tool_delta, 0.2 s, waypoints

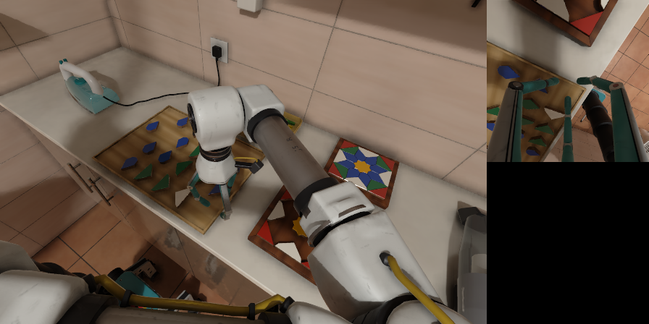R -35 525 296, 0 100 0, -58 0 -81, 43, tips 0 -28 200, 24 14 200, -24 14 200. Base. Camera 598, 4 76 64, 100 -5 0

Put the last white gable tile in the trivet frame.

R445509501500500467499t500501500i500500500m501500500 B500500500
